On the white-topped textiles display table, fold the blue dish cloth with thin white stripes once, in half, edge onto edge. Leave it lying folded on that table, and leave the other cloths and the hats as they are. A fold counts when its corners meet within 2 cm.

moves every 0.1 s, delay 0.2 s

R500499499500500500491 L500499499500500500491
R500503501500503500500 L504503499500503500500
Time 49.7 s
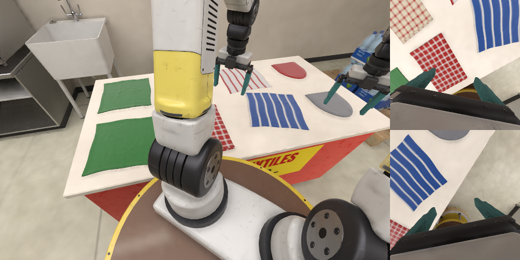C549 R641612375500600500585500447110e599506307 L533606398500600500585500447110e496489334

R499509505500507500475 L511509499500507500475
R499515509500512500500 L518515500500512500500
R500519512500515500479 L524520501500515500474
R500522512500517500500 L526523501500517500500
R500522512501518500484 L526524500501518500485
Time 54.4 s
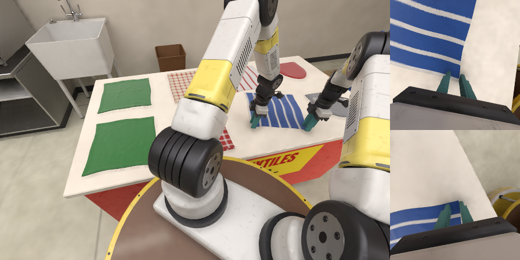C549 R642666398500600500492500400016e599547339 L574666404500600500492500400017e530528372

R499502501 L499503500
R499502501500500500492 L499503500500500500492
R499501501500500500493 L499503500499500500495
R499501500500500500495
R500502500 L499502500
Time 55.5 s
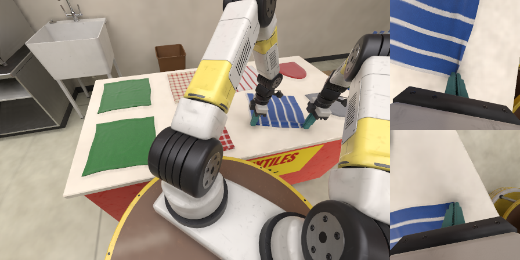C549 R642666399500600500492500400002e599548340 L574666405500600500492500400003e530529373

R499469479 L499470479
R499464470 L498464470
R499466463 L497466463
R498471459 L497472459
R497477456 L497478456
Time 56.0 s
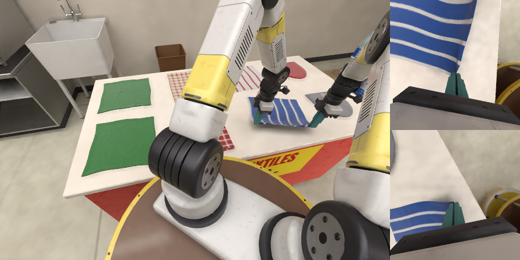C549 R641652387500600501492501400002e597529331 L573652392501600500492500400002e526515362

R497482455 L497482455
R497488460 L497488460
R498492469 L498493469
R499496483 L498496483
L499498494
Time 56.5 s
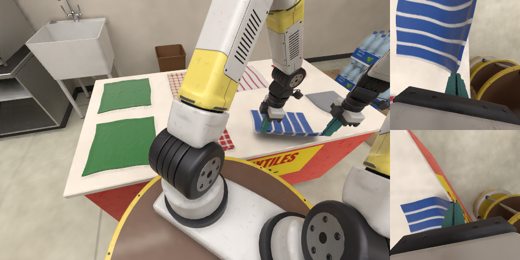C549 R640643367500600501492501400002e597515320 L572643372500600500492500400002e525504351

R499500499
hold
hold
hold
R501493514 L501493514
R503489529 L502487529
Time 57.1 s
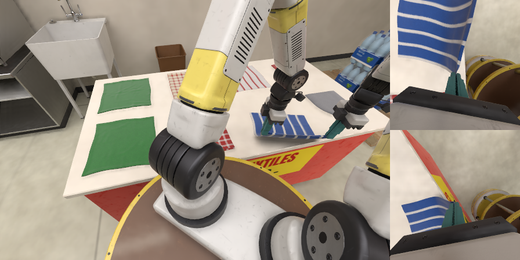C549 R640643364500600500492500400002e596513317 L572643370500600500492500400002e525503349

R503491535 L502490533
R503494535 L503497532
R503499535 L503502532
R503505535 L502507532
R503512536 L503512532
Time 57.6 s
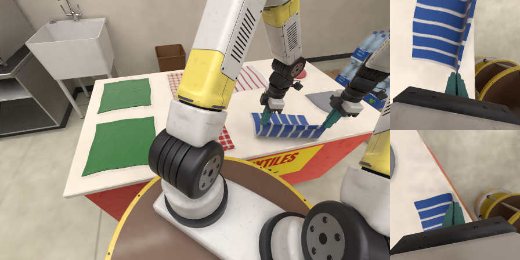C549 R642639380500600500492500400002e596521326 L574640385500600499492499400002e522507356

R503518536 L503517532
R503525536 L503525535
R503530536 L503530536501501500500
R503532534 L503531534
R503529530 L503529530
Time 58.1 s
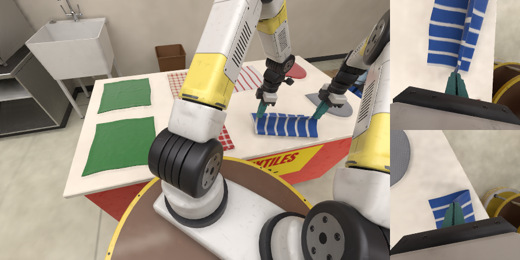C549 R644649401500600500492500400002e599543338 L576650404500600499492499400002e526521368

R503523523 L502523523
R502517517 L501517517
R501511510 L501510510
R500506505500500500528 L500506506501500499528
L500502503
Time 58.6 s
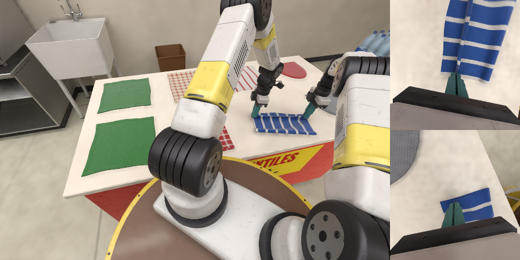C549 R645663414500600500492500400002e601565343 L577663417500600500491500400002e529534376

R500500500 L500500501500500500500
hold
hold
hold
hold
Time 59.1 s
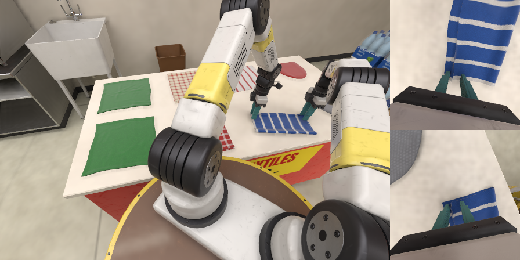C549 R645664416500600500492500400030e602568344 L577664419500600500491500400030e529535376

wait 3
R498499498
hold
R499499498
hold
hold
R500496504502500500500 L500496506
R500494512503500500500 L501495513
R500496518506500499500 L501497518
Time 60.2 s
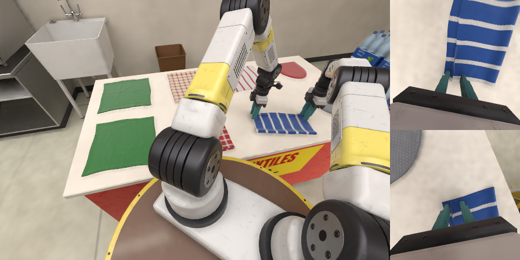C549 R645664416500600500492500400030e602568344 L577664419500600500491500400030e529535377

R501499519509500499500 L501501520
R501501516508500499500 L501503518
R501503513506500500500 L501505513
R500504510505500500500 L500505510
R500503507505500499500 L500504508
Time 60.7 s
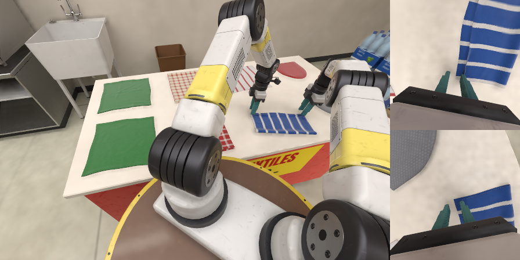C549 R646663426501599512492512401030e603573344 L578664429500600500491500400030e529542380

R499501503504500499500 L500502505
R499498501 L500499501
R499491499501500500500 L500492499
R499484496501500500520 L500483498500500500520
R498471492 L500471494
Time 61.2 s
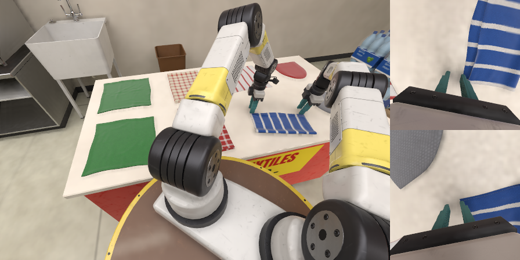C549 R646664429502598517492518402030e603570343 L578665432500600500491500400030e529544381

R498461488500500500540 L499462489500500500540
R498457485 L499458485
R498460483 L498460484
R498466484 L498466485
R499473486 L498473486
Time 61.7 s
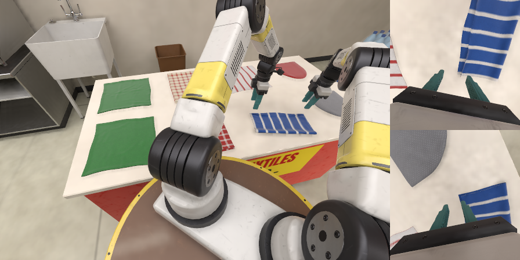C549 R646646424502598519492519402058e600548339 L578648428500600500491500400070e525529374

R499484491 L499485491
L500495497
L500499499
hold
hold
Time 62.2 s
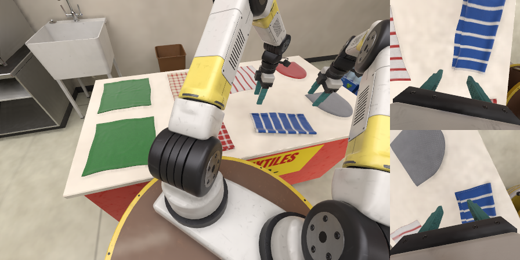C549 R645637420502598518492518402070e599541336 L578638423500600500491500400070e523523371

hold
hold
hold
hold
hold
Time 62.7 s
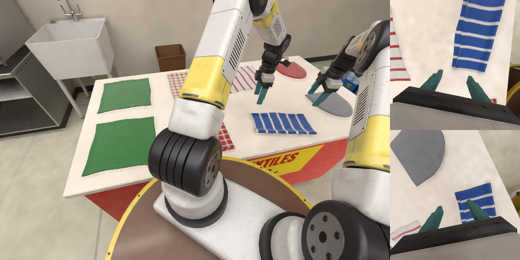C549 R645637420502598518492518402070e599541336 L578638423500600500491500400070e523523371

hold
hold
hold
hold
hold
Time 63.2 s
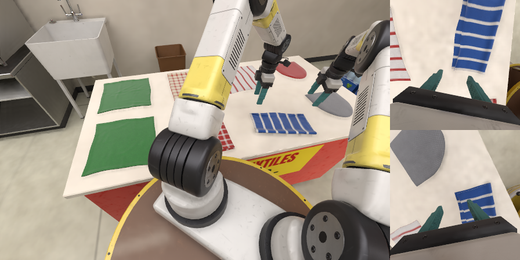C549 R645637420502598518492518402070e599541336 L578638423500600500491500400070e523523371

done
